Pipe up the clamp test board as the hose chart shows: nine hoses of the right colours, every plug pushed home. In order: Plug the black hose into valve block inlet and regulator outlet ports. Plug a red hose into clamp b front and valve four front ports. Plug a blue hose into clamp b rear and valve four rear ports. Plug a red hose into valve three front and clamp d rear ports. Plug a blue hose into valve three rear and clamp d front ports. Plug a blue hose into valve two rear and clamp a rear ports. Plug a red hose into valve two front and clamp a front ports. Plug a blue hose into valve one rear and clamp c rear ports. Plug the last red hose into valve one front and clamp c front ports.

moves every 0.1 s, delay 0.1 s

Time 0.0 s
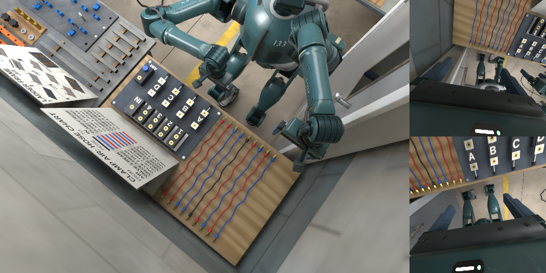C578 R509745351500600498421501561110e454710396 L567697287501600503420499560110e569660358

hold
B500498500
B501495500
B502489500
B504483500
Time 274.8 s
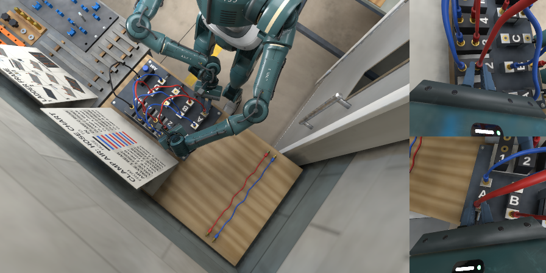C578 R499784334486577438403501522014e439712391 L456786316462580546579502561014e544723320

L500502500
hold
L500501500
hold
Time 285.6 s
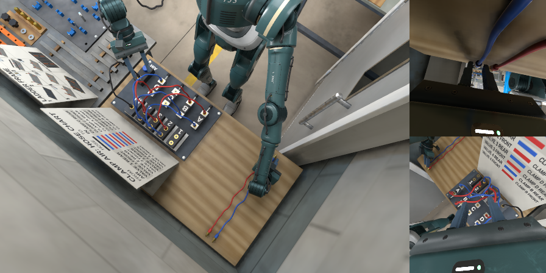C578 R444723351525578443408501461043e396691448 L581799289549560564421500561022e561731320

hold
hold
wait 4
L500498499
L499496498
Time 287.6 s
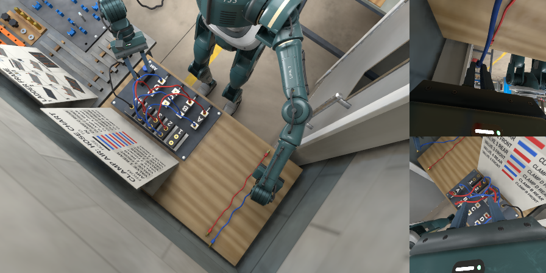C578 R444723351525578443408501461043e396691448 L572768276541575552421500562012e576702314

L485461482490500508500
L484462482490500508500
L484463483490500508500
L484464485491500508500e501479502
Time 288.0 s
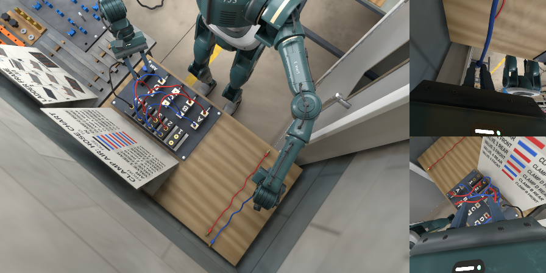C578 R444723351525578443408501461043e396691448 L566753269533585541421501561012e578695315

L486466486491500507500
L488468486491500506500
L489470487492500506500
L491472488493500506500
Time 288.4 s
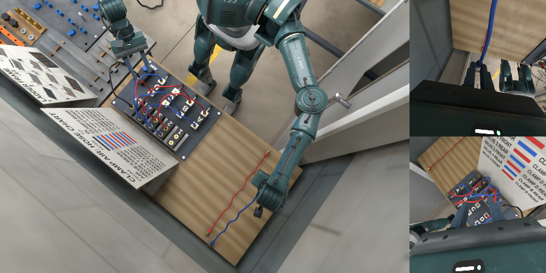C578 R444723351525578443408501461043e396691448 L560737262523594527421501561012e578686315

L493474491494500505500
L494477493494500504500
L495480494495500504500
L496482495496500503500
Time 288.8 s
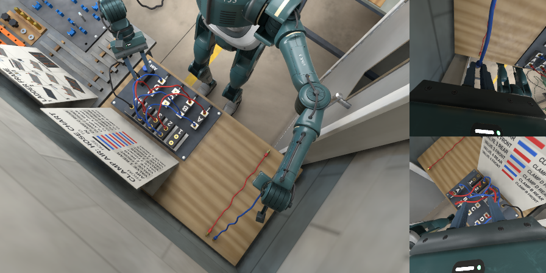C578 R444723351525578443408501461043e396691448 L557728258517597519421501561012e578683316

L496484497497500503500
L496486499497500502500
L497487499498500502500
L498488499498500502500
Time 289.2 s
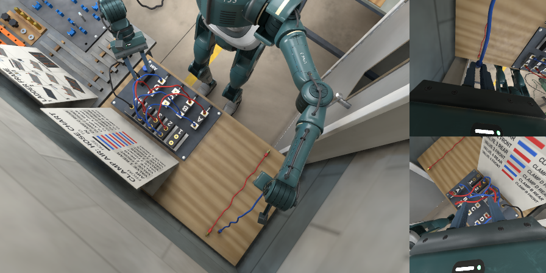C578 R444723351525578443408501461043e396691448 L555720257512598514421502561012e578680317

L498488498498500502500
L497488498498500501500
L496487499498500502500
L495486501497501502500e501491503
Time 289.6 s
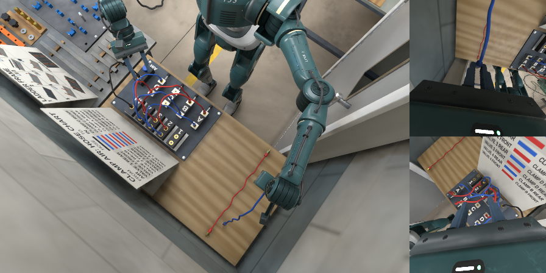C578 R444723351525578443408501461043e396691448 L554716256510599511421501561012e577678317

L494484503497501502500
L491482505497502503500
L488480506497502503500
L488480506497503504500
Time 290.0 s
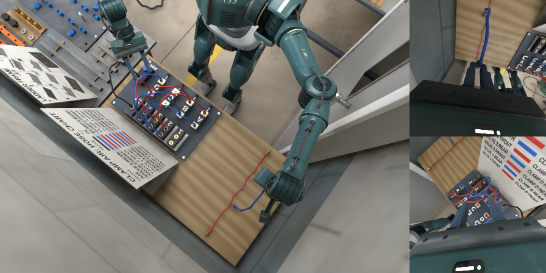C578 R444723351525578443408501461043e396691448 L551708257507600506422501563012e578674319

L485478509496504504500
L484476513496504504500
L481474517495504505500
L479472519495505506500
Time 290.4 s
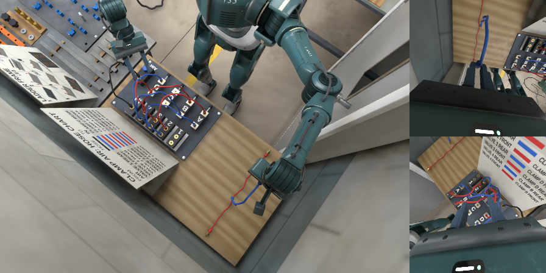C578 R444723351525578443408501461043e396691448 L545700261502600501425501566012e580672320

L477470521495506506500e506488506
L476469523495506506500
L474469525495507506500
L475471524496507506500
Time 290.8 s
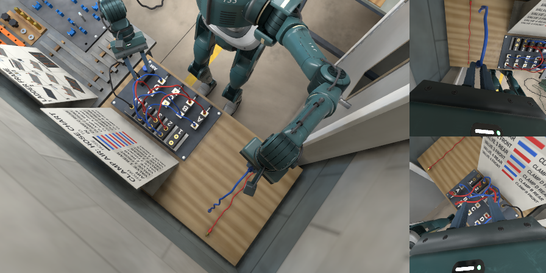C578 R444723351525578443408501461043e396691448 L535687269494600493431501572012e583667323

L476473524496508506500
L477475523496508506500
L479477525496508506500e501491505
L479480527496508507500
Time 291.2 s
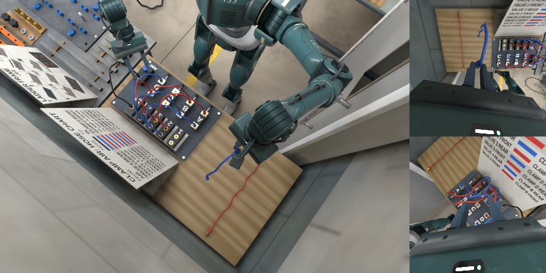C578 R444723351525578443408501461043e396691448 L523675280483598487440500580012e582662325

L479483529497508507500
L479485530498509507500
L479487531498510507500
L479489531498509506500e502496503
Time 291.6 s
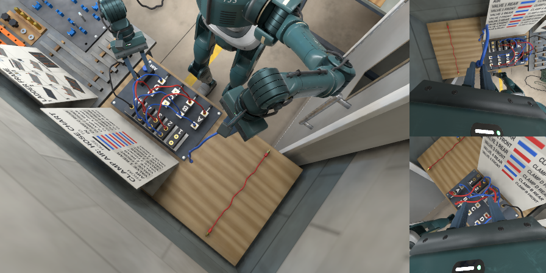C578 R444723351525578443408501461043e396691448 L515668290473595485449499586012e583661326

L480490531498509506500
L481490531498510507500
L483491531498510507500
L483493531498510507500
